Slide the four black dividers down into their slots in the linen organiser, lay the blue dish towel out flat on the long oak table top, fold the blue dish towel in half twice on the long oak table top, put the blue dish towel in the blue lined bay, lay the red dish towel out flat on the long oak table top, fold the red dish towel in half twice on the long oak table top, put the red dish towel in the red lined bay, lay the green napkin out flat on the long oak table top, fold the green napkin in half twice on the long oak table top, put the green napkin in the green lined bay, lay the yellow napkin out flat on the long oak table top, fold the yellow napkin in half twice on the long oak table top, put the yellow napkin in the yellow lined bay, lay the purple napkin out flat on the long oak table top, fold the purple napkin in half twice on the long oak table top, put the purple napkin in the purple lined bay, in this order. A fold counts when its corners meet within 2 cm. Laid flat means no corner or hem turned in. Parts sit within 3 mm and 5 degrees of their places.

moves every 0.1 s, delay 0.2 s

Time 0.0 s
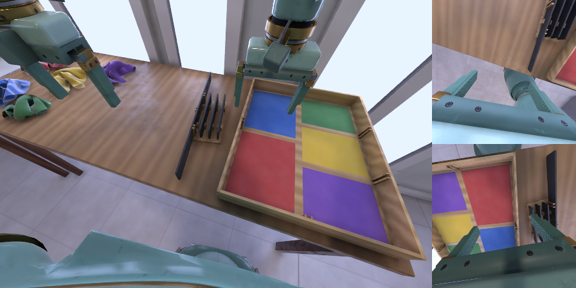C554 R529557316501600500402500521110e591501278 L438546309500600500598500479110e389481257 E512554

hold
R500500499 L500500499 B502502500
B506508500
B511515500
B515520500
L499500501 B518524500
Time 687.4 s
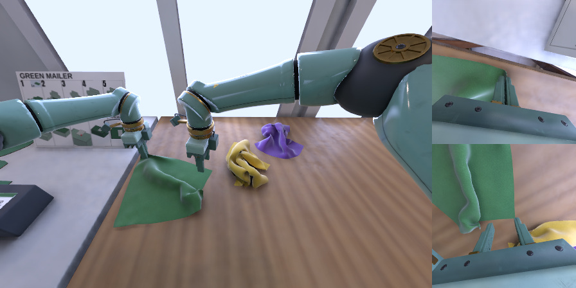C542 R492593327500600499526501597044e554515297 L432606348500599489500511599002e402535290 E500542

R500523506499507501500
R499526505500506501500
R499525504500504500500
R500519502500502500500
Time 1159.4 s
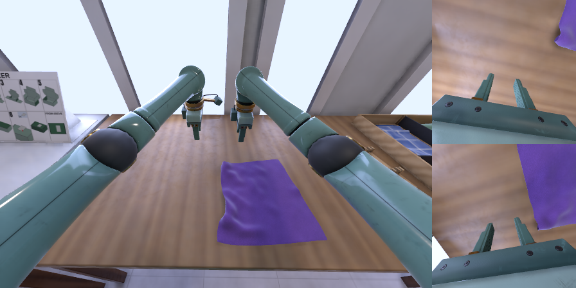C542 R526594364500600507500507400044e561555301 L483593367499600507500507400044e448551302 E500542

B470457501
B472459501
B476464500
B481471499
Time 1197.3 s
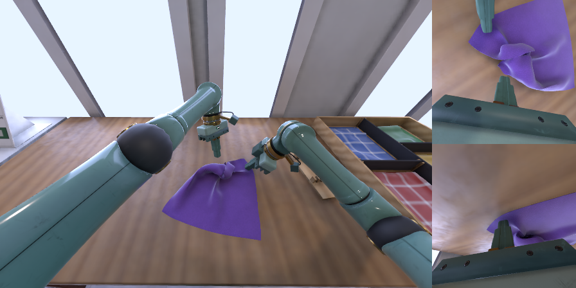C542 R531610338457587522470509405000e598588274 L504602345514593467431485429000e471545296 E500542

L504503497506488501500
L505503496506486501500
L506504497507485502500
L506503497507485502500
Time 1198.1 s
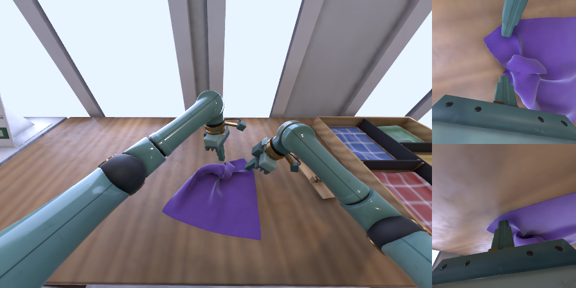C542 R532610338457587522471509405000e598588274 L509605344517598491463498407000e451566297 E500542

L505504498507486501500
L505504498506486502500
L504504498506486501500
L503504499504492501500
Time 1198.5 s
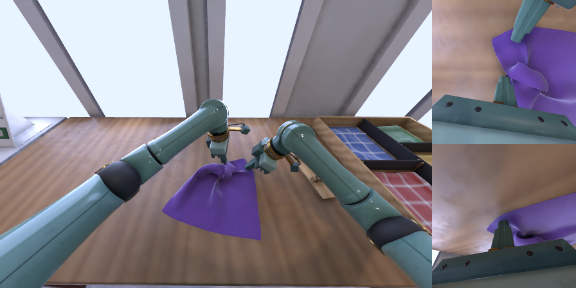C542 R532610338457587522471509405000e598588274 L511607343516599506484508402000e447570295 E500542

L501505499
L500506499
L500506500500500500500
L500504500
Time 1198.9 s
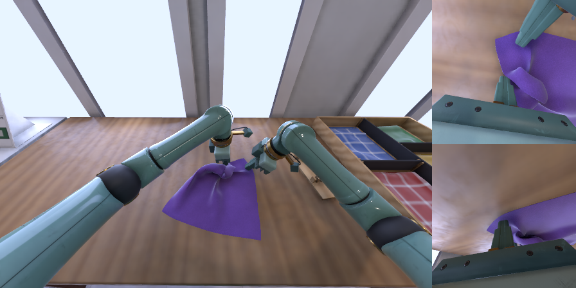C542 R531610338457587522471509405000e598588274 L512609342514598512494512401000e447572295 E500542

L500503499
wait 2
R500500501 L498501501
R500500502500500499500 L495502503500499500500
R500500504 L492501507500498500500
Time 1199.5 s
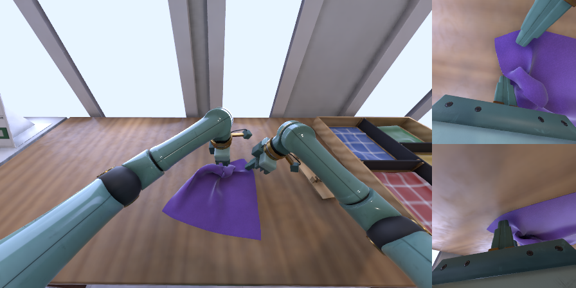C542 R531611338457587522470509405000e598588274 L512611343514598512494513401000e447573294 E500542

R499500506500500498500 L489501510500498500500
R499501507 L487501512499497500500
R499501507500500498500 L486501512499497500500
R500501507499500498500 L487501512500497500500
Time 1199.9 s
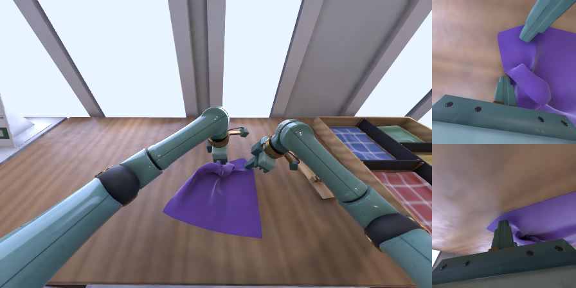C542 R531611340458588522471510405000e597587275 L509611345514598512497512401000e446572295 E500542

R500501507499500498500 L487501512500497500500
R499501507500500498500 L486501512500497500500
R499502507500500498500 L485500512500497500500
R500502508500500498500 L484500511500497500500
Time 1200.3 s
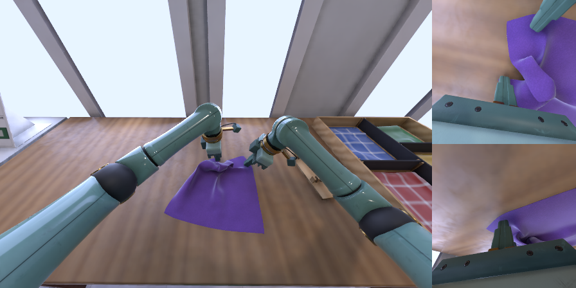C542 R531611343460589521471509405000e595586278 L503611350513598511501511401000e444571295 E500542

R500502508500500498500 L484501510501497500500
R499502508500500498500 L484501510501497501500
R499502509500500498500 L484501509500497501500
R499502509500500497500 L485501509500497501500
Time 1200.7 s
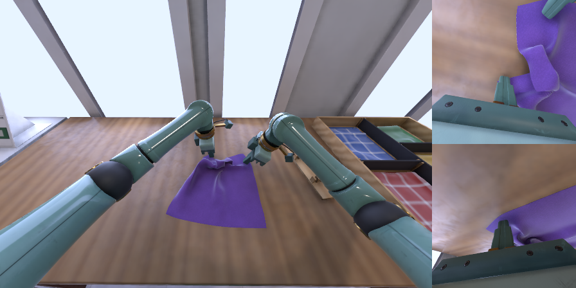C542 R531611346463590520472510405000e593585280 L497611355513598512506512401000e442570296 E500542

R499502508 L485501510
R499503508499500498500 L485501510500498500500
R500502508499500498500 L484501509500497501500
R500502508500500498500 L484501508500497501500
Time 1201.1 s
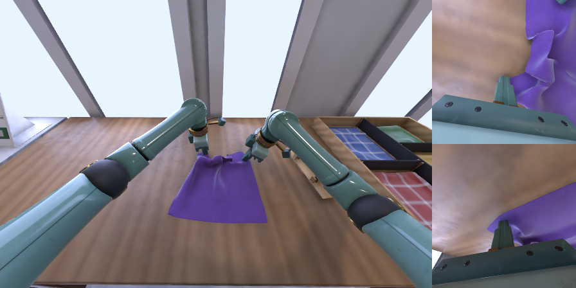C542 R530611349465592520472510405000e590583283 L490611359511599513509512401000e440569296 E500542

R500502508500500498500 L485501507501497501500
R500502507500500498500 L484501507501497501500
R500502506500500498500 L483501506500498501500
R500502506500500498500 L482501505500498501500
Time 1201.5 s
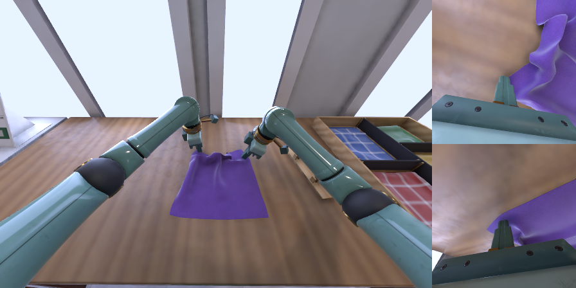C542 R530611353468593519473510404000e587581286 L484611363510599513513512402000e437568297 E500542

R500502506500500497500 L482500504500498501500
R500502506 L482500505500498501500
R500502506500500498500 L482500505501498501500
R500502505499500498500 L483500505501498501500
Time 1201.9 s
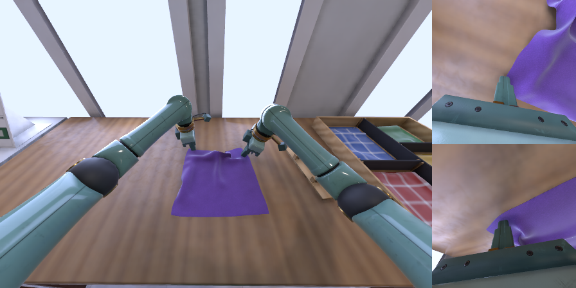C542 R530611355471594518473510404000e585579287 L476611365508599514516512402000e434568296 E500542

R500502505499500498500 L484500504500498500500
R500502505 L488500503
R500502503500501499500 L493500501
hold
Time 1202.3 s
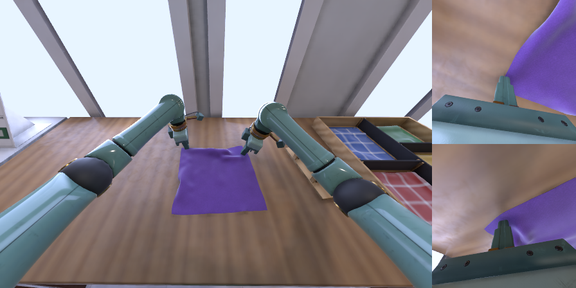C542 R530611358473595517474510404000e582577289 L469611367507599515519513403000e430567296 E500542

L499500500
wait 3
R499501501
R499499501
R500495501
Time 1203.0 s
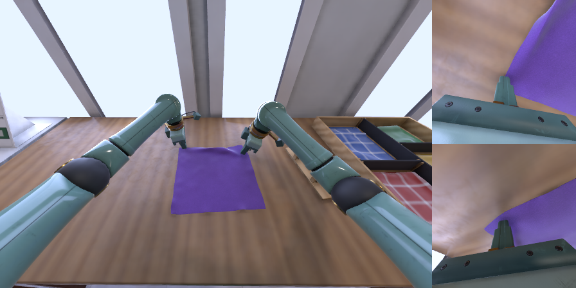C542 R530611359474595517473510404000e581577290 L467611367507599515519513403000e429567296 E500542

R500492501501499500500
R499491502501499499500
R499493503500498498500
R498496507500495496500
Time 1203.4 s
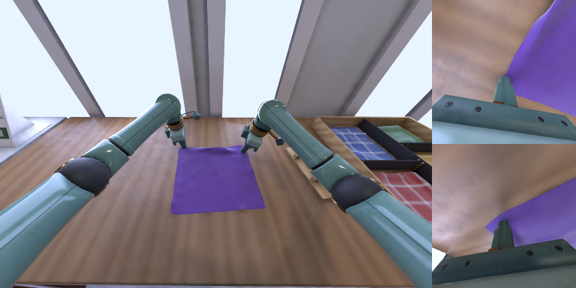C542 R530609359474595518473510404000e581576290 L467611367507599515519513403000e429567296 E500542

R497498511500492494500
R496499512500490492500
R496499513500490492500
R497500514500491493500
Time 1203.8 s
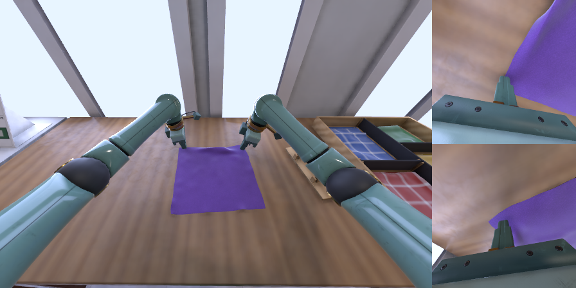C542 R529608362478596516481512402000e577572293 L467611367507599515519513403000e429567296 E500542

R497500514501491493500
R497501511501492494500
R498502508501495495500
R500504504501498497500
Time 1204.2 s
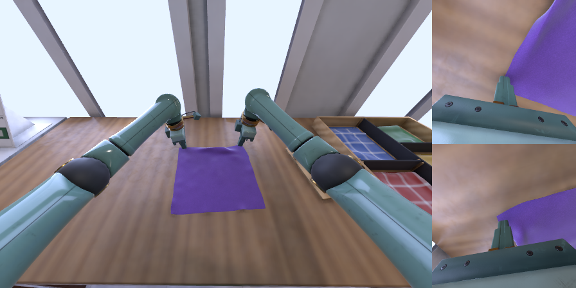C542 R528608368487598513497512401000e567565297 L467611367507599515519513403000e429567296 E500542

R500506501
R500507500500500500500
R499506500
R499504500
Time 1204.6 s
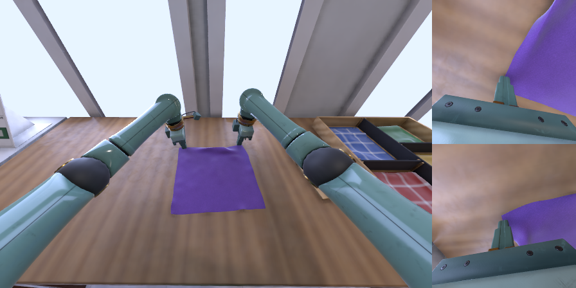C542 R528610371491599513502513401000e562562298 L467611367507599515519513403000e429567296 E500542

R500502499
R500502499
hold
hold
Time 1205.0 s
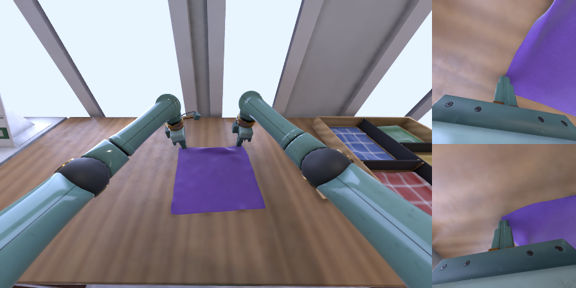C542 R527611371491599513503513401000e562563298 L467611367507599515519513403000e430567296 E500542

hold
R501502500
R502502500
R504502500
R505503500
R506502501
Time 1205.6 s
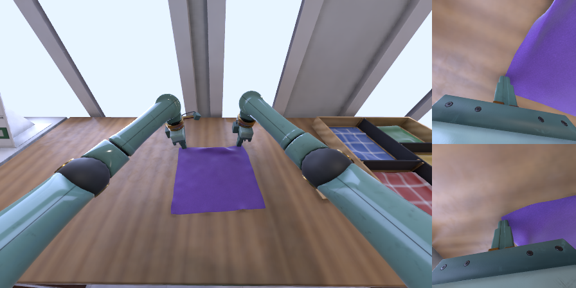C542 R528611371491599513503513401000e562563298 L467611367507599515519513403000e430567296 E500542

R507502501
R506502501
R504502500
R503502500
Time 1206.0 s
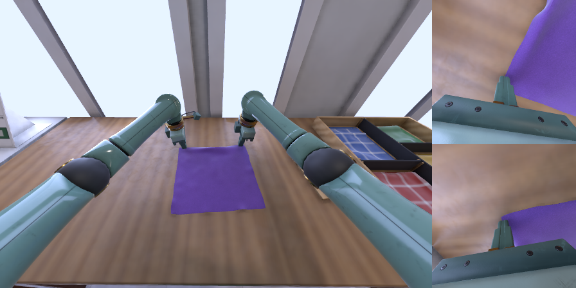C542 R530611371491599513503513401000e563563298 L467611367507599515519513403000e430567296 E500542

hold
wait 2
R502501499 L500499500
R502498499 L500497500
R502495499 L500493500
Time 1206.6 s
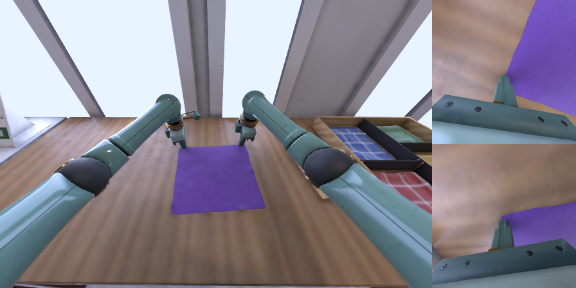C542 R530611372491599513503513401000e563562298 L467611367507599515519513403000e430567296 E500542

R501491500 L500490499
R500491500 L500491499
R499494500 L500494500
R500497500
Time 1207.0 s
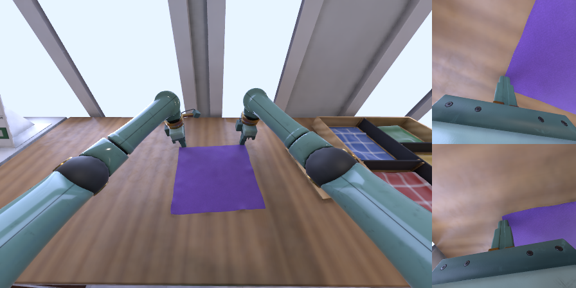C542 R531609372491599513503513401000e564562298 L467608367507599515519513403000e429566296 E500542

hold
R500499499
hold
R500499499500500500540 L500499499500500501540
R500499498500500500540 L500498498500500501540
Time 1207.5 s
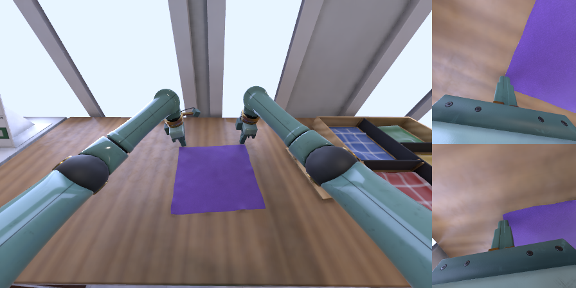C542 R531608372491599513503513401000e564561299 L467607367507599515519513403000e429565296 E500542

R500498497499499499540 L500497497499501501529
R499495496498499498510 L499496495498502502500
R498493495497499497500 L498494494497504502500
R499493493496499497500 L498493493496505503500
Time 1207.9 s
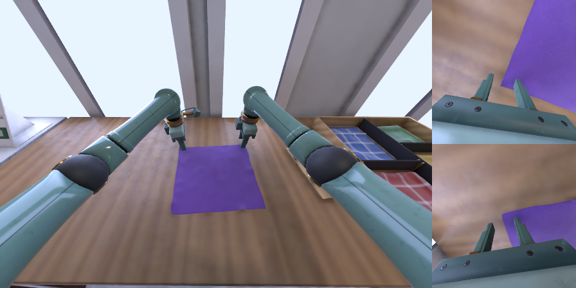C542 R531608371492599512503512401043e564561299 L467607367506599514519513403044e429565296 E500542

R498493493496499497500 L498493493495504503500
R498493493496499497500 L498493493495504503500
R498493494497499497500 L498493493496504503500
R498495495498499497500 L499494494497503502500
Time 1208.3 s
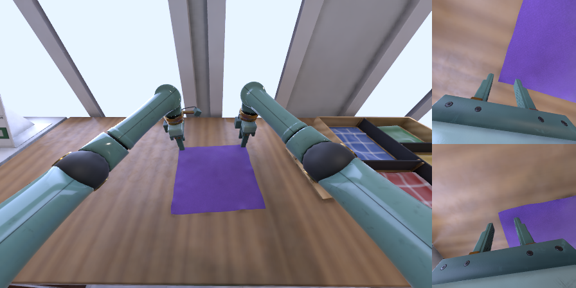C542 R530605369496600507505507400044e561558299 L466604364503600508513508401044e430563297 E500542

R498496497498499498500 L500496496498502501500
L499498498
R500499499
hold
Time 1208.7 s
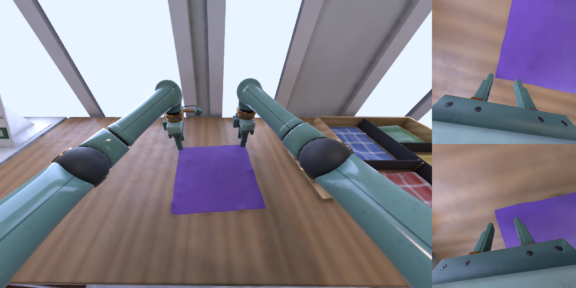C542 R529603367500600503507503400044e558556300 L466602362500600503508503400044e431561298 E500542

hold
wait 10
R500501499 L501501499
R501503500 L501503499499500500500
R501507500499501500500 L502507500
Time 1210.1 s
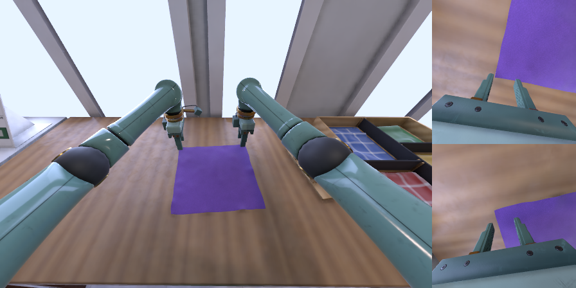C542 R529603367500600502507502400044e558556300 L466602362500600503507503400044e431561298 E500542

R500509500498501500500 L502510501499500500500
R499511500498500500500 L501512500498500500500
R500511500 L502511500498500500500
R500510500499500500500 L501509500
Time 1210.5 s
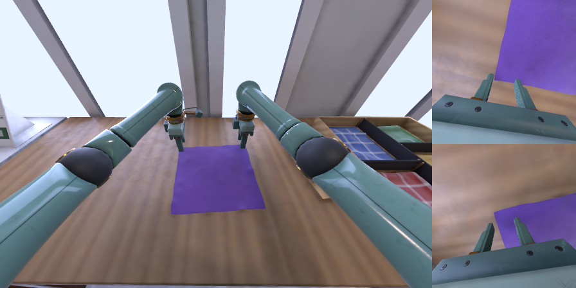C542 R529606367500600501506501400044e556556300 L466605362500600501507501400044e433562298 E500542

R500508500 L501507500
R500506500 L500506500
R501505500 L500505499
R501503500 L501504500
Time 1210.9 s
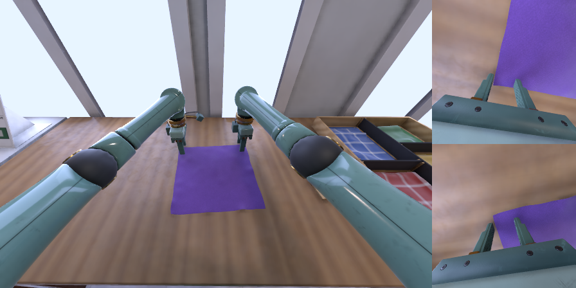C542 R529611367500600499506499400044e553555299 L467610363500600499507499400044e435563298 E500542

R500502500
R500503500 L501501500
hold
hold
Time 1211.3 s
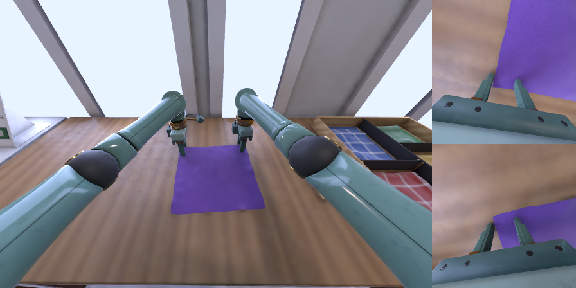C542 R530612367500600499506499400044e552555300 L467612363500600499507499400044e436563298 E500542

R500503500500500500497 L500501500500500500497
hold
R500503500500500500497
L500500500500500500497
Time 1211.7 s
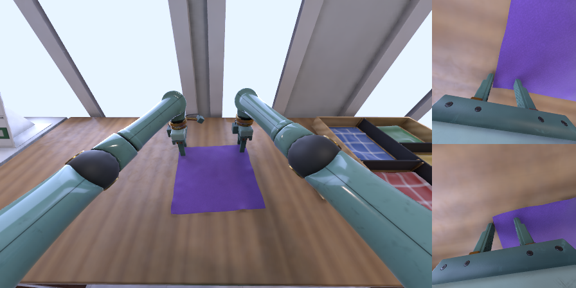C542 R529612367500600498506498400041e551554300 L467612363500600499507499400043e436563298 E500542

R500502500501500500497
L500501500500500500497
R501503500500500500497
L500500500500500500497
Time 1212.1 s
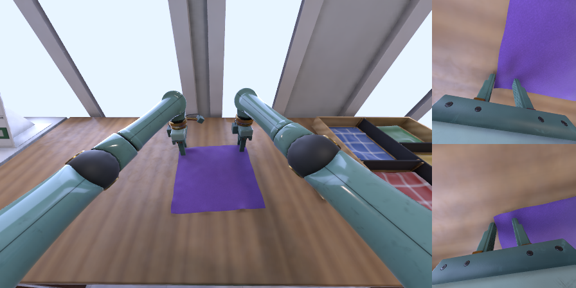C542 R529612367500600499506499400035e552555300 L467612363500600499507499400038e436563298 E500542

R500503501500501500497
L500501500500500500497
R500503500501500500497
L499500500500500500497
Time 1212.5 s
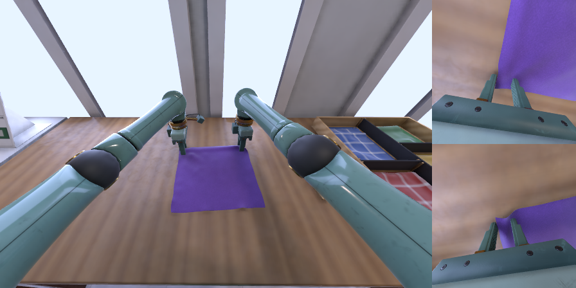C542 R529612367500600498506498400030e551554300 L467612363500600499507499400033e436563298 E500542

R501503500500500501497
L500501500500500500497
R501503500500500500497
L500500500500500500497
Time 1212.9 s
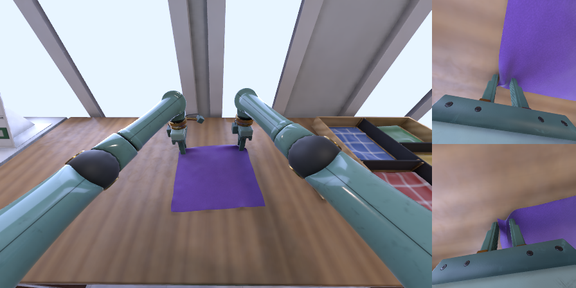C542 R529612367500600499506499400024e552555300 L467612363500600499507499400027e436563298 E500542

R500503500500500500497
L500501501500500500497
R500503500501500500497
L500501500501500500497
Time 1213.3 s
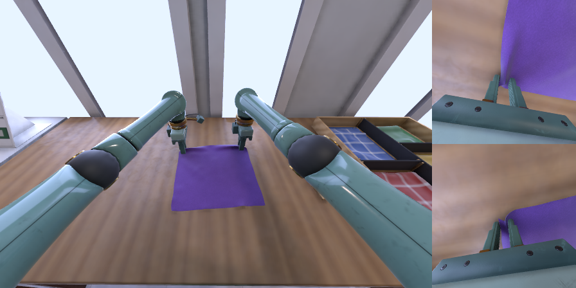C542 R530612367500600498506498400019e551554300 L467612363500600499507499400021e436563298 E500542

R500503500500500500497
L500501500500500500497
R500503500500500500497
L500501500500500500497
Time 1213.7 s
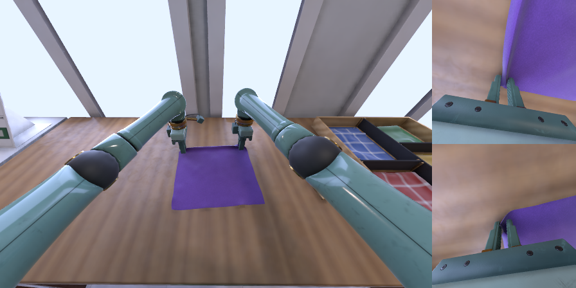C542 R529612367500600499506499400013e552555300 L467612363500600500507500400015e435564298 E500542

R500503500500500500497
L500501500500500500497
R501503500500500500497
L500501500500500500497
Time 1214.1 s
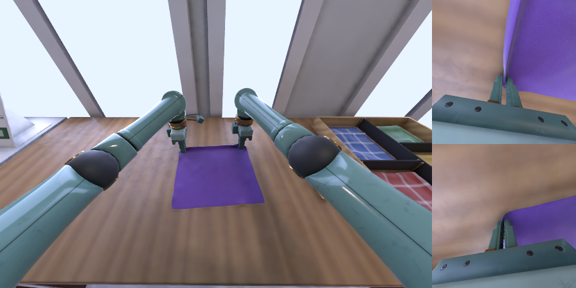C542 R529612367500600499506499400005e552555300 L467612363500600500507500400009e436564298 E500542

hold
hold
hold
R500503500500500500508
L500501500500500500508
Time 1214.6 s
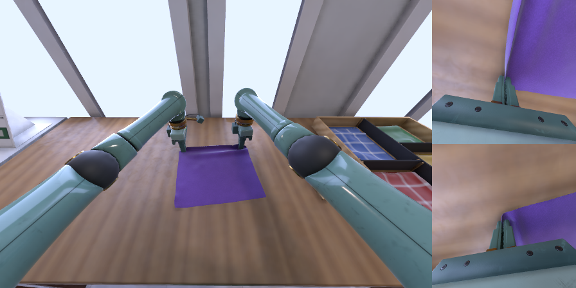C542 R530612368500600499506499400002e552554300 L467611363500600500507500400002e436563298 E500542

hold
hold
hold
hold
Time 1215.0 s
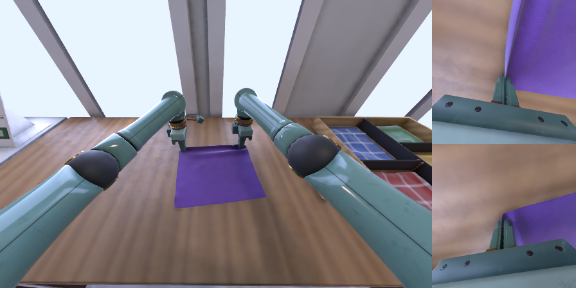C542 R529612368500600499506499400003e551554300 L467612363500600500507500400002e436563298 E500542

R501503499500501501490 L500501500500500500490
hold
R500503500500500500500
R500503500
hold
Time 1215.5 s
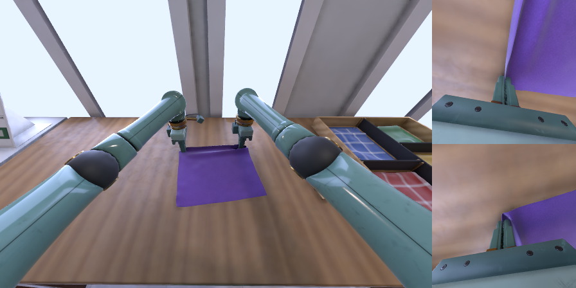C542 R529612368500600499506499400002e552555300 L467611363500600500507500400002e435563298 E500542

hold
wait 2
R501501499 L500499500
R501498498 L500497499
R500493498502500500500 L501492498502500500500
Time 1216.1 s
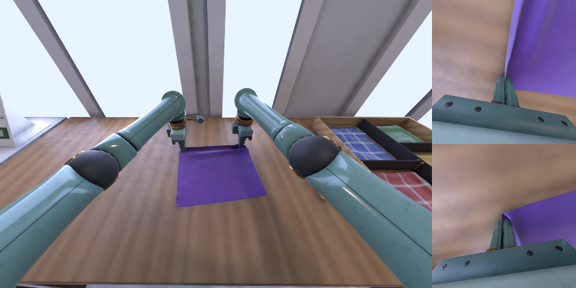C542 R529612368500600499506499400002e552555300 L467612363500600500507500400002e436563298 E500542

R501489497503500500500 L501487497503500500500
R501486497503500501500 L500485497503500500500
R501486497502500501500 L500486497503500500500
R500487496503500500500 L500487496503500500500
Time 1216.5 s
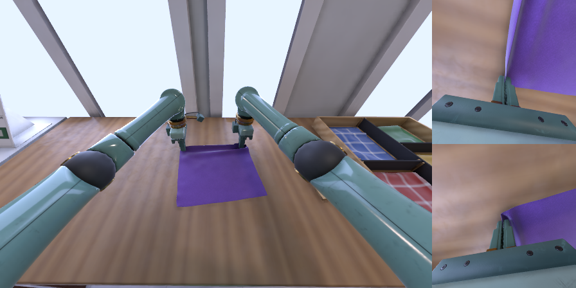C542 R530609367500600502506502400002e557558299 L467608362500600502507502400002e433564297 E500542

R500486495504500500500 L500486495503499501500
R501485493504500500500 L502485493504499501500
R501484492505500501500 L502485492505500500500
R500484492505499501500 L502486491505500500500
